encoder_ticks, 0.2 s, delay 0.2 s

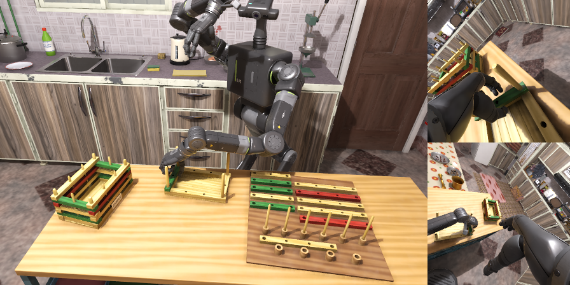R joints 129 7 -71 88 -90 109 -100, 367 48 502, 0 0 -100, 100 0 0, 96, tips 15 -12 123, 21 106 124, 4 106 125, -13 107 122, -28 104 102. L joints 48 23 -40 77 56 -69 -20, 574 114 42, 1 0 -100, -66 75 -1, 34, tips 15 -22 125, 23 -72 126, 6 -71 125, -10 -39 64, -21 -38 58. Torso joints 351. Base. Camera 1053 952 806, -54 -65 -54, -78 63 2
3511,2133,1237,3044,1029,3286,915,96,15,-12,123,21,106,124,4,106,125,-13,107,122,-28,104,102,2595,2306,1598,2920,2681,1263,1820,34,15,-22,125,23,-72,126,6,-71,125,-10,-39,64,-21,-38,58,351,0,0,2048

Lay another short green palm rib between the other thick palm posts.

3511,2133,1237,3044,1029,3286,915,96,15,-12,123,21,106,124,4,106,125,-13,107,122,-28,104,102,2647,2331,1621,2982,2708,1175,1863,30,15,-24,125,23,-70,126,6,-69,125,-10,-40,65,-21,-39,59,351,0,0,2048
